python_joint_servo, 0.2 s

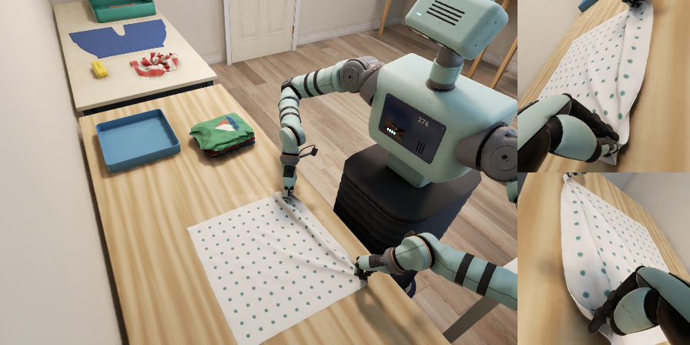R joints 15 61 -36 133 64 -69 35, 333 -183 25, -7 -1 -100, 71 70 -6, 0, tips 4 47 98, 15 22 95, 2 51 109. L joints 41 72 -69 135 49 -54 58, 332 168 25, -8 0 -100, -73 68 5, 0, tips 13 -37 104, 19 -44 106, 4 -36 102. Torso joints 255. Base. Camera 826 392 851, -39 -61 -69, -85 53 1
right.servo_j([0.266, 1.060, -0.633, 2.318, 1.121, -1.204, 0.607])
right.gripper.move(0.000)
right.move_thumb(0.004, 0.047, 0.098)
right.move_index(0.015, 0.022, 0.095)
right.move_middle(0.002, 0.051, 0.109)
left.servo_j([0.723, 1.257, -1.204, 2.352, 0.856, -0.943, 1.007])
left.gripper.move(0.000)
left.move_thumb(0.013, -0.037, 0.104)
left.move_index(0.019, -0.044, 0.106)
left.move_middle(0.004, -0.036, 0.102)
torso.move(0.255)
base.move(0.000, 0.000, 0.000)

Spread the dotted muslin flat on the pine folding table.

right.servo_j([0.255, 1.072, -0.629, 2.324, 1.128, -1.193, 0.603])
right.move_thumb(0.018, 0.073, 0.079)
right.move_index(0.014, 0.016, 0.090)
right.move_middle(0.005, 0.027, 0.096)
left.servo_j([0.717, 1.264, -1.204, 2.355, 0.851, -0.938, 1.005])
left.move_thumb(0.020, -0.075, 0.076)
left.move_index(0.014, -0.013, 0.087)
left.move_middle(0.005, -0.027, 0.096)
